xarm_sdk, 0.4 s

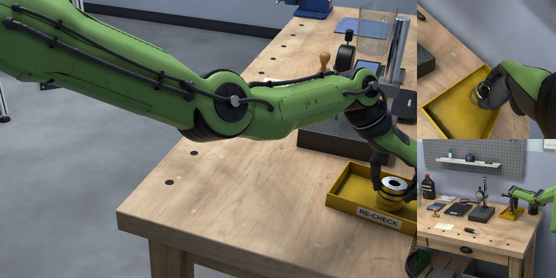R 519 -649 47, 0 0 -100, 17 -99 0, 40, tips 16 19 124, 21 76 126, 3 72 125, -12 68 122. Camera -297 -626 605, 78 34 -52, 40 -92 0
arm.set_servo_cartesian([519.4, -648.9, 46.6, -179.8, 0.1, 9.8])
arm.set_gripper_position(353)
arm.move_thumb(16.3, 19.2, 124.3)
arm.move_index(20.7, 76.0, 125.6)
arm.move_middle(3.3, 72.2, 125.0)
arm.move_ring(-12.3, 68.2, 121.7)

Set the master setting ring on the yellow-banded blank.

arm.set_servo_cartesian([518.8, -649.0, 45.4, -179.8, -0.1, 10.0])
arm.set_gripper_position(223)
arm.move_thumb(16.3, 43.2, 118.3)
arm.move_index(20.8, 60.5, 122.6)
arm.move_middle(4.0, 63.7, 122.3)
arm.move_ring(-12.3, 68.1, 121.7)
